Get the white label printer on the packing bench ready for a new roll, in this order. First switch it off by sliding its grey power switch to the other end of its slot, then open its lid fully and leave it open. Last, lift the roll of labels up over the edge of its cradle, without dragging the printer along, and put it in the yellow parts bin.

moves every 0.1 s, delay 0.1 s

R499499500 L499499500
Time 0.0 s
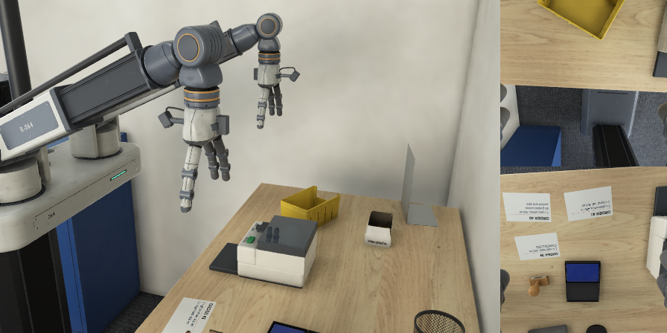C520 R481583444500600500530500595126t500425646i512574647m488574647e460532455 L511583573501600501470501405126t500575645i512426647m488426647e488533576

Rt500508503i500496502m500496502
Rt500532510i500481507m500481507
R499498501t500564508i500458510m500458510
Rt500588493i500447507m500447507
Rt500585475i500452502m500452502 L499498501
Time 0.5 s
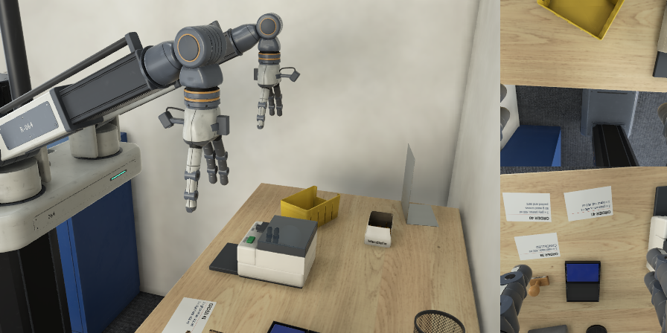C520 R481583444500600500530500595085t500455655i512557653m488557653e460532455 L511583573500600501470501405126t500575645i512426647m488426647e488533576

Ri500470499m500470499
Rt500521488i500493500m500493500
Rt500508495
Rt500504497i500484490m500484490
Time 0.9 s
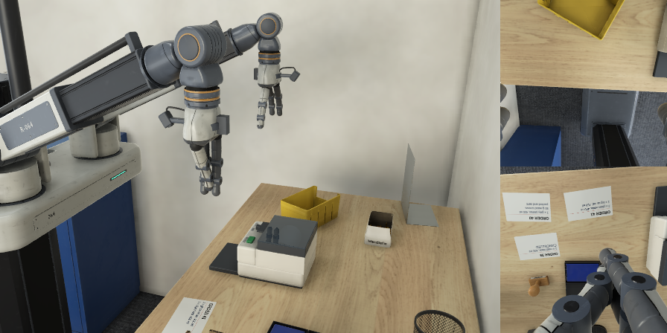C520 R481583444500600500530500595000t500520644i512523658m488523658e460532455 L511583573500600501470501405126t500575645i512426647m488426647e488532576

Rt500492500i500483474m500483474
Rt500487499i500490456m500490456
Rt500482501i500495459m500495459
Rt500480506i500497474m500497474
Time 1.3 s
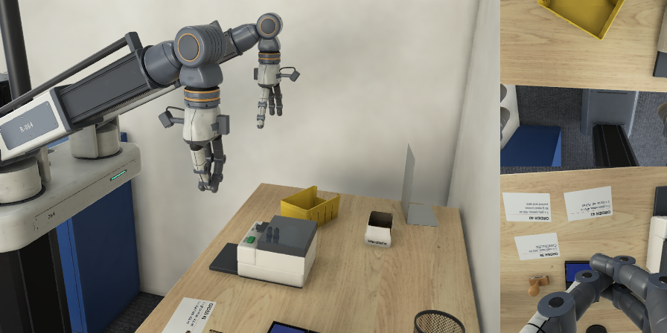C520 R481583444500600500530500595000t500519640i512512638m488512638e460532455 L511583573500600501470501405126t500575645i512426647m488426647e488532576

Rt500479511i500498482m500498482
Rt500477515i500497485m500497485
Rt500480514
R501502506t500479516i500497487m500497487
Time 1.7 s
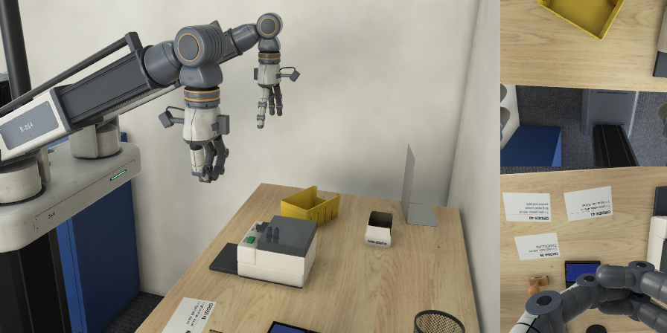C520 R481583444500600500530500595000t500525625i512517622m488517622e460532455 L511583573500600501470501405126t500575645i512426647m488426647e488532576

R504506516t500477518i500497488m500497488
R507510525t500473521i500498489m500498489
R509512530i500498489m500498489
R510514535i500499489m500499489
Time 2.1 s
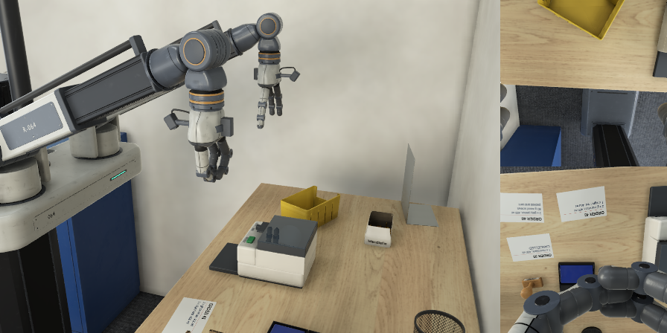C520 R483586450500600500530500595000t500526623i512518620m488518620e461534461 L511583573500600501470501405126t500575645i512426647m488426647e488532576

R511516538t500472522
R512517541t500475519i500500489m500500489
R512518543t500476519
R513518542t500470523i500500489m500500489
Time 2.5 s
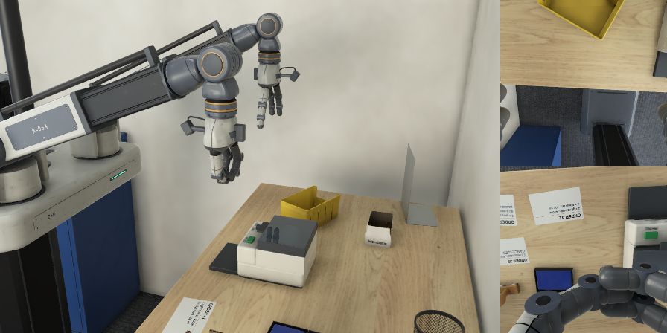C520 R487593466500600500530500595000t500526622i512519620m488519620e465541474 L511583573500600501470501405126t500575645i512426647m488426647e488532576

R514518541t500472523i500501490m500501490
R513518540t500470522i500498489m500498489
R512517539t500469523i500501490m500501490
R512516537i500498489m500498489
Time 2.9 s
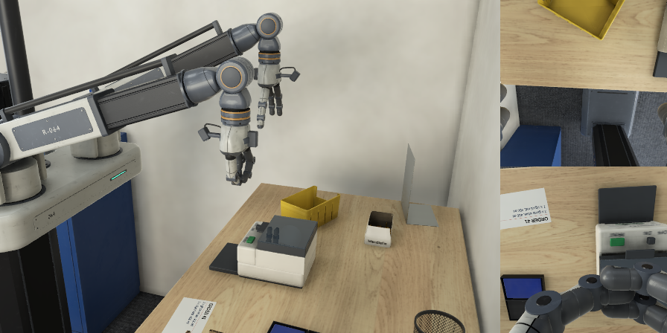C520 R493602485500600500530500595000t500527621i512519619m488519619e469548490 L511583573500600501470501405126t500575645i512426647m488426647e488532576

R511514535t500469523i500501490m500501490
R510513531t500468524i500498489m500498489
R508510527i500501490m500501490
R505506519t500469523
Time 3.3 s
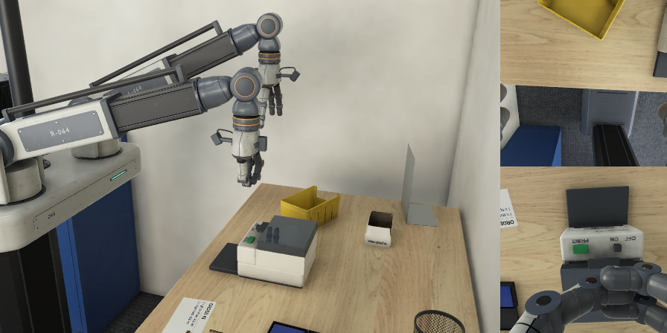C520 R498609500500600500530500595000t500527621i512519619m488519619e473554502 L511583573500600501470501405126t500575645i512426647m488426647e488532576

Rt500468524i500498489m500498489
R499499501
hold
Rt500469523
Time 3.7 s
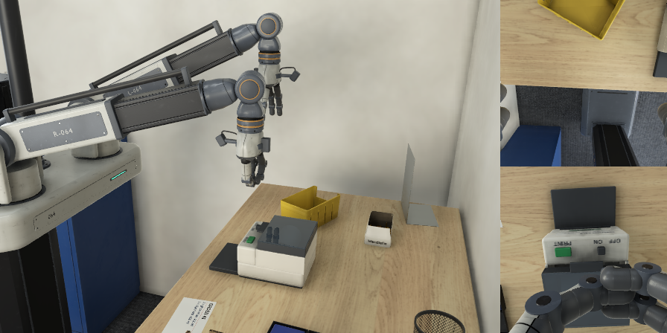C520 R500611505500600500530500595000t500527621i512519619m488519619e475555506 L511583573500600501470501405126t500575645i512426647m488426647e488532576

Rt500468524i500501490m500501490
Rt500471522i500498489m500498489
R498497500t500472522
Rt500468524
Rt500472522
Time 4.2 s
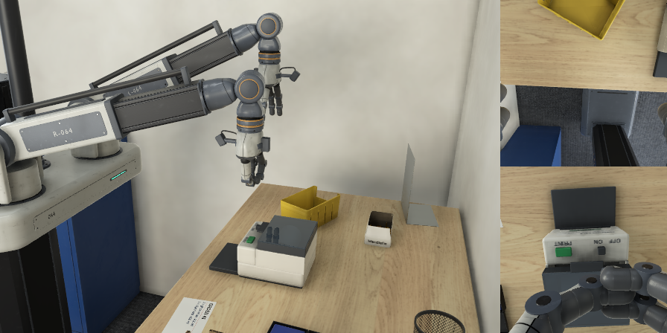C520 R499610505500600500530500595000t500527621i512520619m488520619e474555506 L511583573500600501470501405126t500575645i512426647m488426647e488532576

Ri500501490m500501490
Rt500468524i500498489m500498489
Rt500474522i500499490m500499490
Rt500458528i500503502m500503502
Rt500437533i500521521m500521521
Rt500409529i500547527m500547527
Rt500406519i500561520m500561520
Rt500443497i500542506m500542506
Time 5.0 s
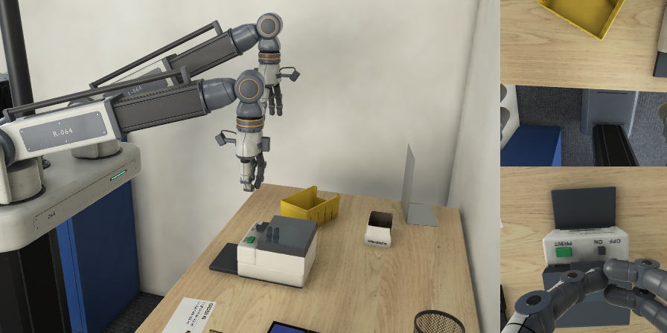C520 R499610505500600500530500595067t500465655i512549646m488549646e474555506 L511583573500600501470501405126t500575645i512426647m488426647e488532576

Rt500477493i500516498m500516498
Rt500487494
Rt500492497
R499499500500501499500t500500499i500495500m500495500
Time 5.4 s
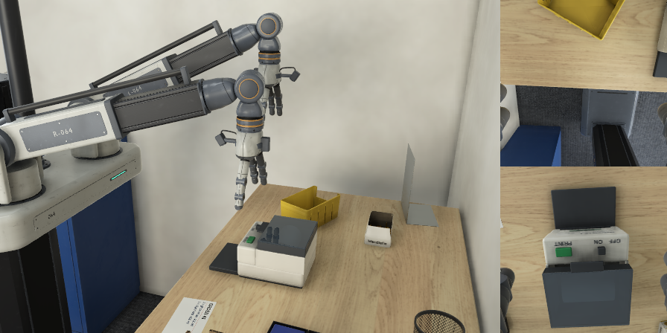C520 R499610505500600500530500595126t500425646i512576646m488576646e474555506 L511583573500600501470501405126t500575645i512426647m488426647e488532576

R499499500501504498500t500511500i500487500m500487500
R499500499502506497500t500512500
R499500499502508495500t500509500i500490500m500490500
R499501500502510494500t500507500i500489500m500489500
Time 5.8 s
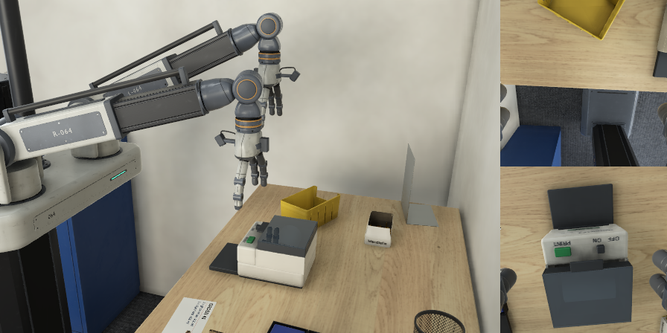C520 R500611504504600502536497593113t500434646i512564647m488564647e472555505 L511583573500600501470501405126t500575645i512426647m488426647e488532576

R499501500503511494500t500506500i500488500m500488500
R500501500503512494500t500506499i500489500m500489500
R500501499503513493500t500506499i500488500m500488500
R500502499504513493500t500507499i500495500m500495500
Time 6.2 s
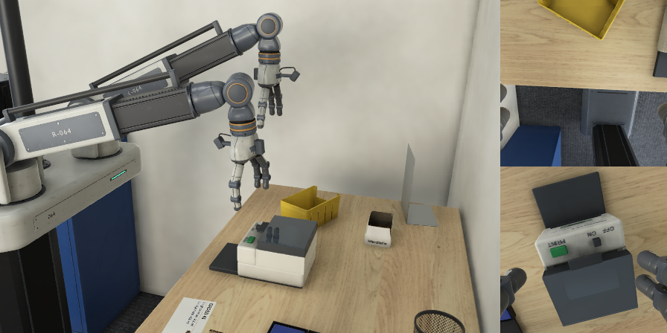C520 R500611505512599505549490586094t500441646i512552647m488552647e468556504 L511583573500600501470501405126t500575645i512426647m488426647e488532576

R500503499504514492500t500508500i500495500m500495500
R500503500504515492500t500509500i500496500m500496500
R500502500504515492500t500501500i500499500m500499500
R500502500504515492500t500506500i500492500m500492500
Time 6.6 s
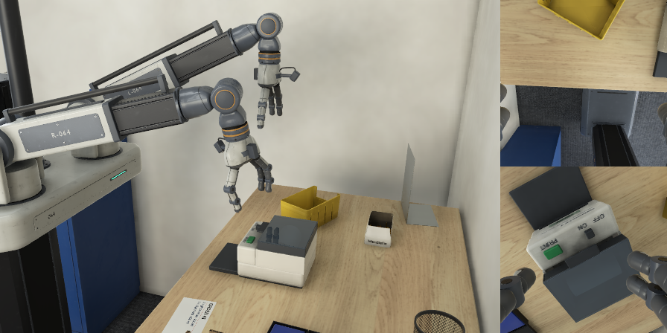C520 R501613504524597507565479573078t500450646i512545647m488545647e461559503 L511583573500600501470501405126t500575645i512426647m488426647e488532576

R500503500504516491500t500502500i500499500m500499500
R500503500504516491500t500504500
R500503500504516491500t500505500i500497500m500497500
R501503500504516491500t500502500i500501500m500501500
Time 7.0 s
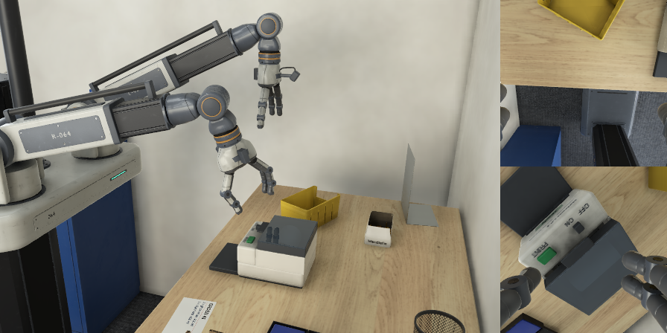C520 R502614504537593505577466554071t500454646i512542647m488542647e454563503 L511583573500600501470501405126t500575645i512426647m488426647e488532576

R501502500503516491500
R501502500503516492500
R500503500504515492500
R500503500504515491500
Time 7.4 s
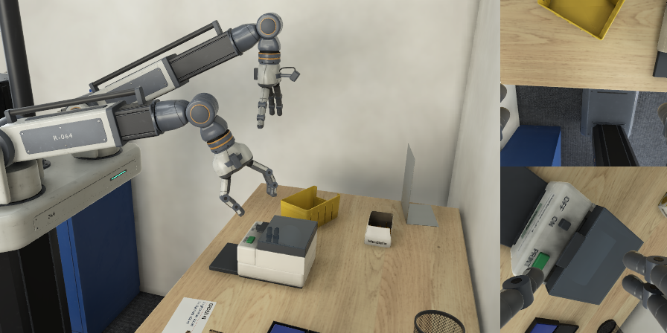C520 R503616504550586499583452530069t500456645i512542647m488542647e446568506 L511583573500600501470501405126t500575645i512426647m488426647e488532576

R500503500504515491500
R501503501504515492500
R501503500503514493500
R501502500503513493500
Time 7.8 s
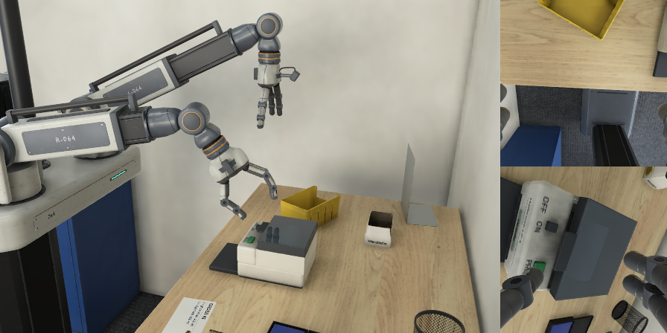C520 R503618504559581493581442510070t500456645i512543647m488543647e443572509 L511583573500600501470501405126t500575645i512426647m488426647e488532576

R500502500503513493500
R500502500503512493500
R501502501503511494500
R501501501502510495500
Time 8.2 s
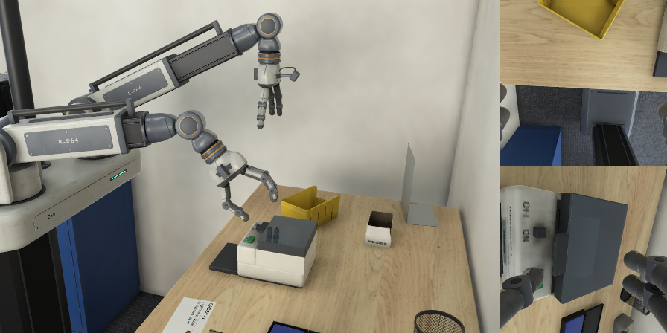C520 R504619503565575485575434492070t500456645i512543647m488543647e440576513 L511583573500600501470501405126t500575645i512426647m488426647e488532576

R500501500502509495500
R500501500502507495500
R500500500501504497500
hold
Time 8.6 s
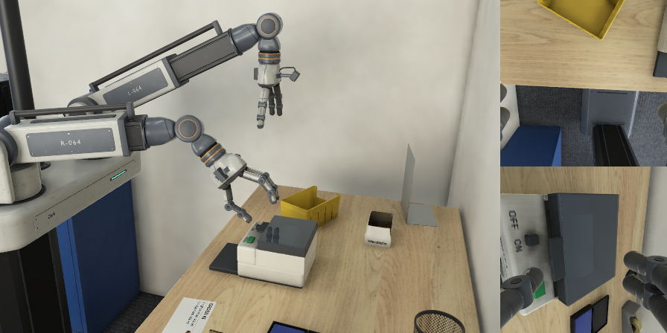C520 R505620503568571479568429480070t500456645i512543647m488543647e439578515 L511583573500600501470501405126t500575645i512426647m488426647e488532576

hold
hold
R500502500
R503505499
R505507498
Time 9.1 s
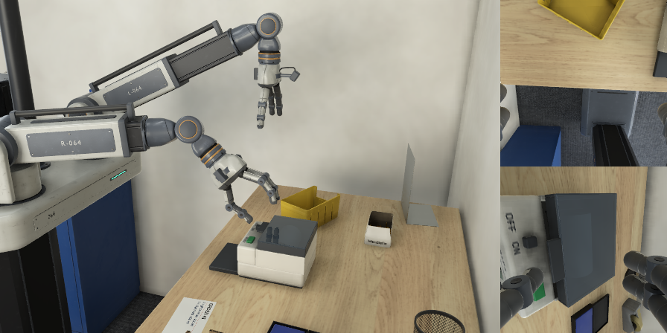C520 R505621503568570478567429479070t500456645i512543647m488543647e439580516 L511583573500600501470501405126t500575645i512426647m488426647e488532576

R506508498
R505508499
R505507500
R503505501
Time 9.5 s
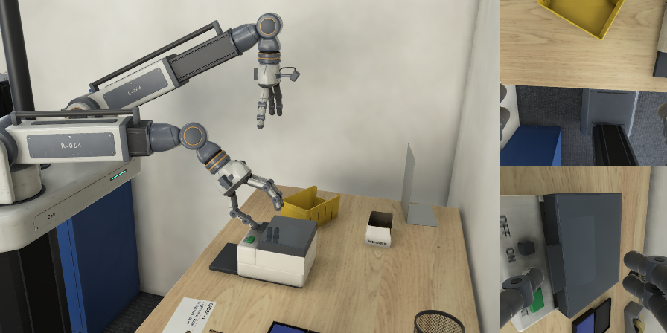C520 R508625503568570478567429479070t500456645i512543647m488543647e442583515 L511583573500600501470501405126t500575645i512426647m488426647e488532576

R501502501
hold
hold
R500499502
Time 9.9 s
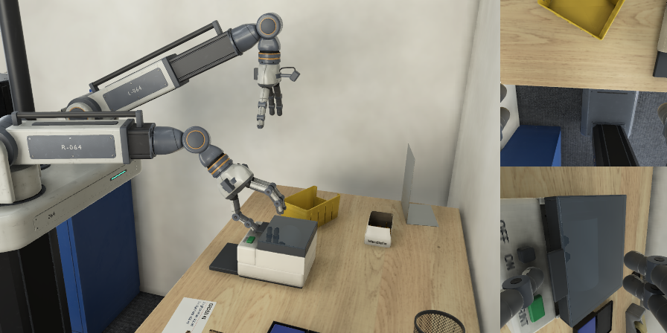C520 R509626503568570478567429479070t500456645i512543647m488543647e443583516 L511583573500600501470501405126t500575645i512426647m488426647e488532576

R500499504
R500499504
R501499504
R501499504
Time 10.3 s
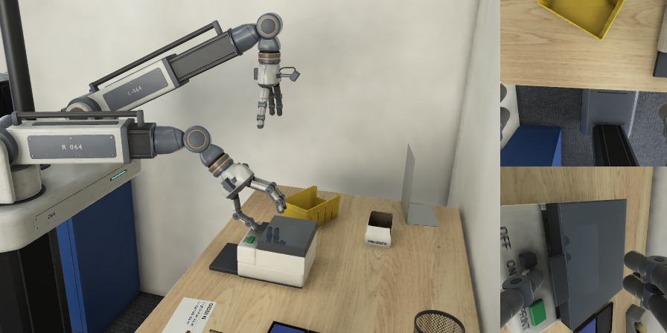C520 R510626505568570478567429479070t500456645i512543647m488543647e443584517 L511583573500600501470501405126t500575645i512426647m488426647e488532576

R501498505
R500498505
R500498505
R501498504
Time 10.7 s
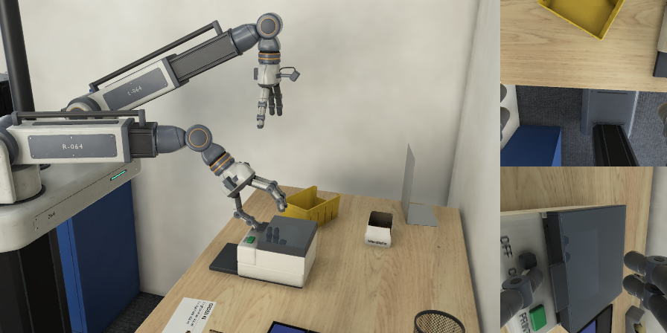C520 R510626506568570478567429479070t500456645i512543647m488543647e444583518 L511583573500600501470501405126t500575645i512426647m488426647e488532576

R501498504
R501499504
R500499504
R500499503
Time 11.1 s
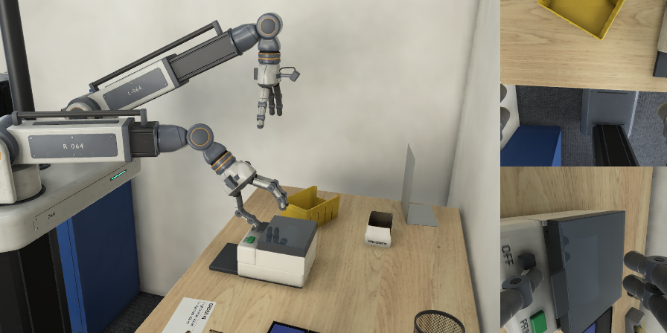C520 R511626508568570478567429479070t500456646i512543647m488543647e444583519 L511583573500600501470501405126t500575645i512426647m488426647e488532576

R499499503
hold
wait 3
R500498501
R500499502
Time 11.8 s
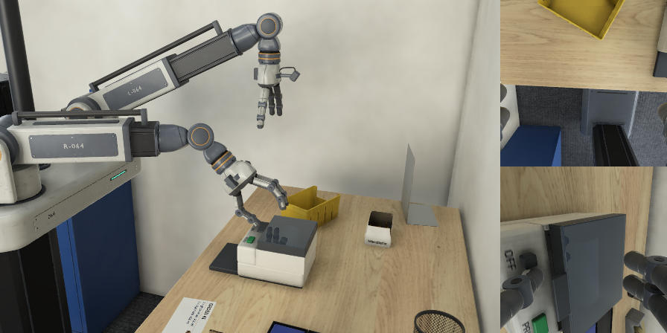C520 R511626509568570478567429479070t500456646i512543647m488543647e444584520 L511583573500600501470501405126t500575645i512426647m488426647e488532576

R500499502
hold
hold
R500499501
R500499502
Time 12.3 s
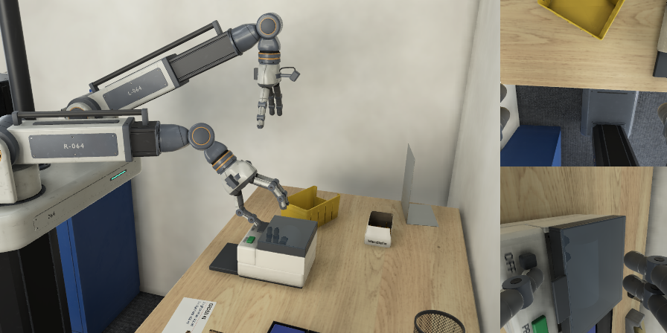C520 R511626509568570478567429479070t500456645i512543647m488543647e445583521 L511583573500600501470501405126t500575645i512426647m488426647e488532576

R500499503
hold
R500499502
hold
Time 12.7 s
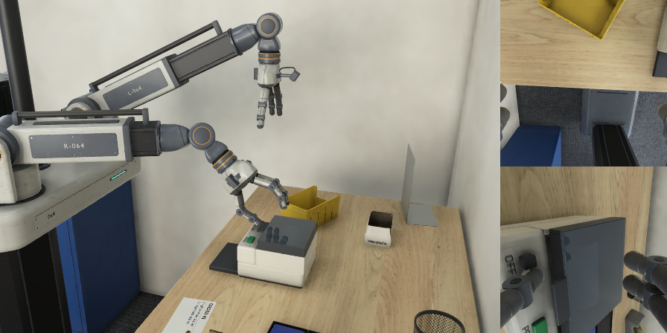C520 R511626510568570478567429479070t500456645i512543647m488543647e445584521 L511583573500600501470501405126t500575645i512426647m488426647e488532576

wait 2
R498498498
R496498494
R495499491
R494499489
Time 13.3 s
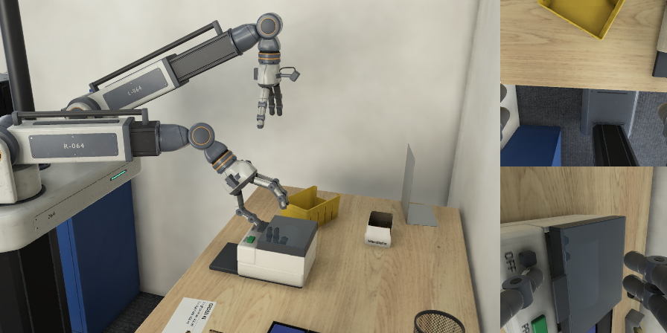C520 R511626509568570478567429479070t500456645i512543647m488543647e444583520 L511583573500600501470501405126t500575645i512426647m488426647e488532576

R495499488
R497499488
R499499490
R501499491
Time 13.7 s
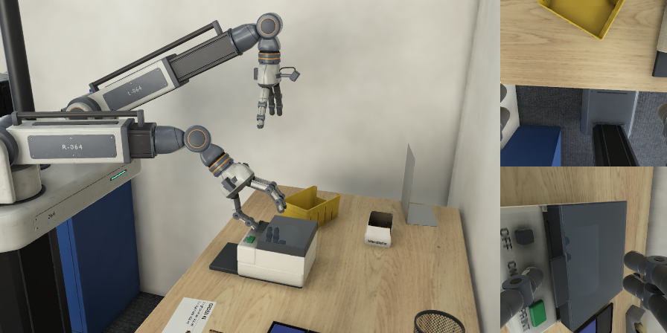C520 R509626504568570478567429479070t500456645i512543647m488543647e443584517 L511583573500600501470501405126t500575645i512426647m488426647e488532576

R503499493
R504499496
R505499498
R504498498
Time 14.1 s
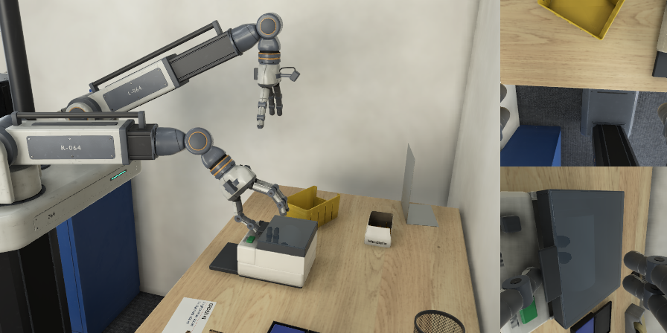C520 R511627501568570478567429479070t500455645i512543647m488543647e445584514 L511583573500600501470501405126t500575645i512426647m488426647e488532576

R502498498
hold
hold
Rt500502500
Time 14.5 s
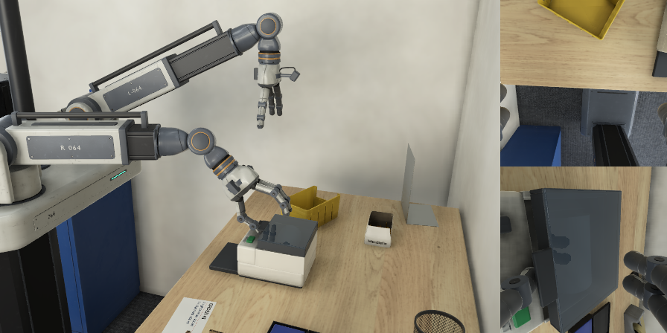C520 R512626501568570478567429479071t500455645i512543647m488543647e446584514 L511583573500600501470501405126t500575645i512426647m488426647e488532576

hold
R500497500
R501495499
R500493499t500502500
R500491499
R500490500t500502500
